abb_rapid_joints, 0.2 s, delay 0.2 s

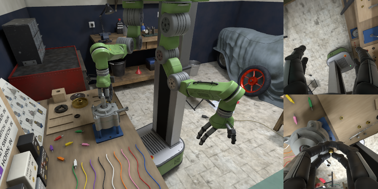R joints -40 1 84 19 132 132 -62, 447 111 165, -1 0 -100, -60 -80 0, 0, tips 18 -8 145, 18 3 144, -18 9 145, -18 -8 145. L joints 85 -15 49 79 59 -147 123, 114 573 70, 0 0 -100, 85 -53 0, 126, tips 18 74 147, 18 -74 147, -18 -74 147, -18 74 147. Torso joints 716. Base. Camera 693 832 645, -47 -71 -52, -83 55 -1
T_ROB_R: MoveAbsJ [-39.8,1.1,84.3,19.0,132.2,131.8,-61.6], vmax, fine, tool0;
T_ROB_R: g_MoveTo 0.0;
T_ROB_R: Set_thumb [18.0,-7.5,144.8];
T_ROB_R: Set_index [18.4,3.3,143.5];
T_ROB_R: Set_middle [-18.4,8.7,145.1];
T_ROB_R: Set_ring [-18.4,-8.3,145.1];
T_ROB_L: MoveAbsJ [85.0,-15.2,48.5,79.1,59.4,-146.8,122.6], vmax, fine, tool0;
T_ROB_L: g_MoveTo 126.1;
T_ROB_L: Set_thumb [18.4,74.0,146.6];
T_ROB_L: Set_index [18.4,-74.1,146.5];
T_ROB_L: Set_middle [-18.4,-74.1,146.5];
T_ROB_L: Set_ring [-18.4,74.1,146.5];
Set_torso [715.8];
Set_base [0.0,0.0,0.0];

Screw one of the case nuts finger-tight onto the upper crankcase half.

T_ROB_R: MoveAbsJ [-39.9,-2.6,81.5,28.7,127.8,137.9,-26.6], vmax, fine, tool0;
T_ROB_R: Set_thumb [18.9,0.5,140.8];
T_ROB_R: Set_index [18.4,-7.1,138.1];
T_ROB_R: Set_middle [-18.4,-5.3,138.1];
T_ROB_R: Set_ring [-18.4,5.8,138.1];
T_ROB_L: MoveAbsJ [85.0,-15.2,48.6,79.1,59.5,-146.9,122.7], vmax, fine, tool0;
Set_base [0.0,-0.1,0.0];
